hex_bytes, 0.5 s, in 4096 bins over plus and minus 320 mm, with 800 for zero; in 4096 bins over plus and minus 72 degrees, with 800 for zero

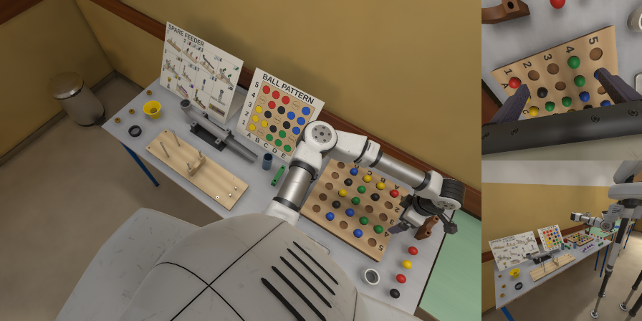R 526 869 231, -1 100 0, -66 -1 -75, 110. Base. Camera 1770, -1 89 46, 100 1 0

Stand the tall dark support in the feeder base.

A806208557FB7F9816004800800800
